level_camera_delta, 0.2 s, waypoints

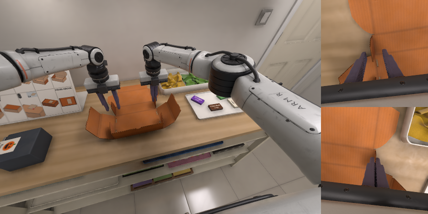R -35 431 494, -1 100 6, 97 0 26, 2. L -241 421 418, 0 100 2, 97 0 25, 44. Base. Camera 1326, 0 71 70, 100 0 0

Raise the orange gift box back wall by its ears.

R504496496513500504498 L499499500500500499500 B500500499
